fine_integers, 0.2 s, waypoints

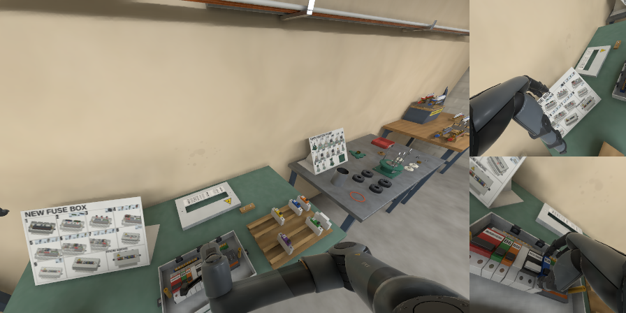R 413 9 928, 1 1 -100, 100 6 1, 23, tips 16 20 124, 26 75 125, 6 45 63, -14 43 56. L 430 465 1302, 0 0 -100, -97 26 0, 96, tips 17 13 122, 29 -106 123, 6 -107 125, -18 -107 121. Base. Head -14 34. Camera 136 -22 1605, 80 -20 -56, -25 -97 0
41336,896,92779,-21521,-22828,-213,2312,1600,2014,12352,2604,7451,12478,560,4501,6334,-1354,4261,5632,43031,46546,130156,-19142,24910,22,9600,1693,1269,12195,2906,-10604,12347,560,-10697,12457,-1799,-10698,12101,0,0,0,-2505,5991

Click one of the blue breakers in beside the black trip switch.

41320,811,92367,-21446,-22946,-89,826,1962,4110,11925,2406,5368,11964,560,4457,6358,-1337,4219,5660,42935,46618,130102,-19047,24928,-28,9600,1683,1263,12196,2906,-10597,12349,560,-10689,12459,-1799,-10703,12099,15,-4,8,-2507,5981
